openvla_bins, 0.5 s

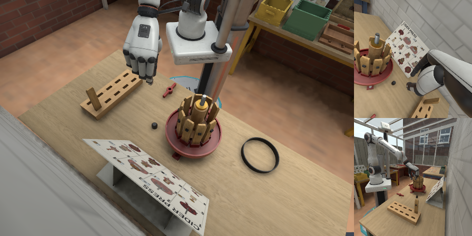R -94 -154 690, -6 57 82, -16 80 -58, 11, tips 21 43 176, 22 89 178, 9 62 106, -14 57 94, -30 55 84. Base. Camera 783, 8 -54 -84

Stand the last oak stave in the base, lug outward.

66 126 129 135 90 71 21 128 128 128 128 128 128 128 128 128 128 128 128 128 128 128 128 128 128
